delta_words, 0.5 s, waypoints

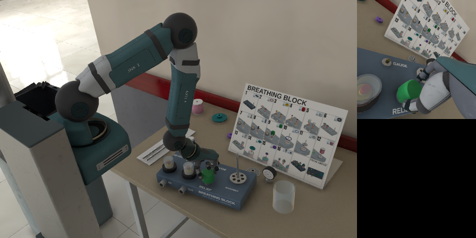R 6 897 1001, 0 100 0, 93 0 37, 27, tips 15 17 124, 15 72 126, 6 45 64. Base. Camera 996, -6 54 84, 99 12 0

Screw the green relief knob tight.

R right 0 tipaway 0 close 4t478503500i521496500m500500504 B500500500
